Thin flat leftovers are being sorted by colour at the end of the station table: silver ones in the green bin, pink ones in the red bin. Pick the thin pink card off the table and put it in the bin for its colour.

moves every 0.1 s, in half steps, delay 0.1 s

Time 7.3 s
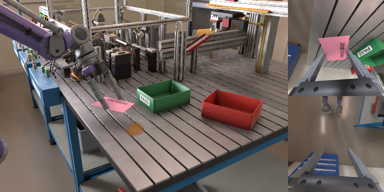C526 R420541280500600500586500550080e344522326 L473600445547585475547500588076e386501394

L553462501
L577458503500502500500
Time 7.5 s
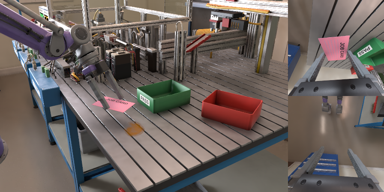C526 R420541280500600500586500550080e344522326 L475599445547585475547500588076e386501394

L593466504498504498500
L603474504
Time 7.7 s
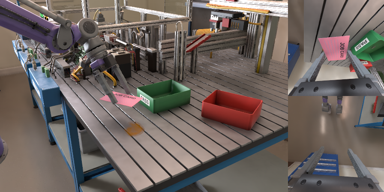C526 R420541280500600500586500550080e344522326 L483594445547585475548500588076e388501395

L607480503498504498500
L608484501
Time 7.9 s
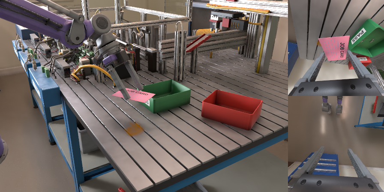C526 R420541280500600500586500550080e344522326 L494591445547584474549500587076e394502399

L607488503499504496500
L607492505499504496500
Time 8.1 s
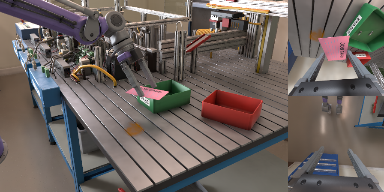C526 R420541280500600500586500550080e344522326 L505590445547584472550500586076e400504403

L609494505499504496500
L609496503498504498500
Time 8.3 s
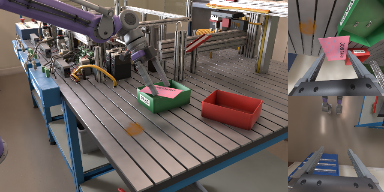C526 R420541280500600500586500550080e344522326 L516589446547583471552500585076e407507407

L607500505498504498500
L607504503499504496500
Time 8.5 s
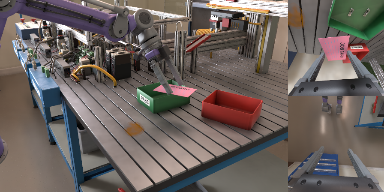C526 R420541280500600500586500550080e344522326 L528588446547583470553500585076e415511411

L607506503
L606508500500502498500
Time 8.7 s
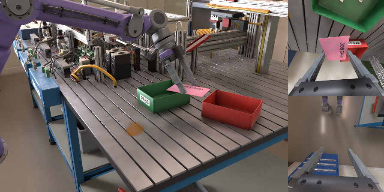C526 R420541280500600500586500550080e344522326 L540589447547582469555500584076e423516415

L605510502500504498500
L601512504
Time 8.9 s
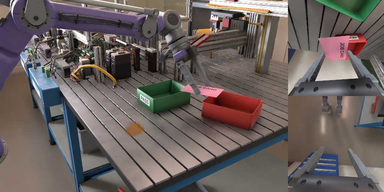C526 R420541280500600500586500550080e344522326 L551590447547582468556500583076e431523418

L592516506498500498500
L576518505
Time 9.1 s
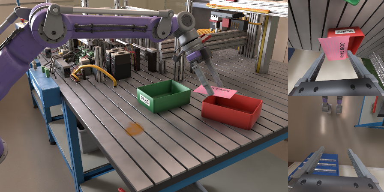C526 R420541280500600500586500550080e344521326 L562591447547582468557500582076e439533423

L558516504
L530510501
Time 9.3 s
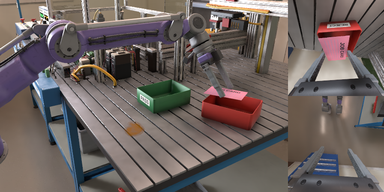C526 R420541280500600500586500550080e344522326 L570593448547582467557501582076e446545427

L510504500
hold
